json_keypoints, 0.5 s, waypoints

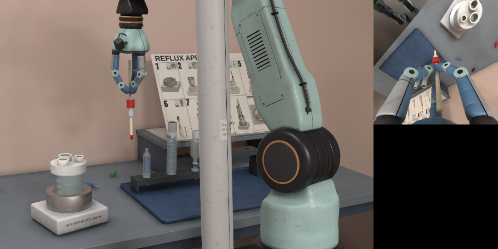R 468 143 1205, 0 0 -100, 94 35 0, 1, tips 0 -6 146, 8 5 147, -9 6 146. Base. Camera -776 640 1403, 86 -46 -21, -46 -89 3
{"arm": {"points": [467.5, 142.8, 1325.3, 457.5, 139.1, 1205.3, 477.6, 146.5, 1205.3], "thumb": [0.0, -6.3, 146.1], "index": [7.7, 4.7, 146.6], "middle": [-9.2, 5.7, 146.2]}, "base": [0.0, 0.0, 0.000]}

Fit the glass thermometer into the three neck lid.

{"arm": {"points": [454.7, 234.2, 1321.7, 445.5, 230.0, 1201.7, 463.2, 239.4, 1201.7], "thumb": [0.0, 1.8, 141.6], "index": [-5.6, -1.1, 139.3], "middle": [4.1, -1.9, 137.8]}, "base": [0.0, -0.2, 0.000]}
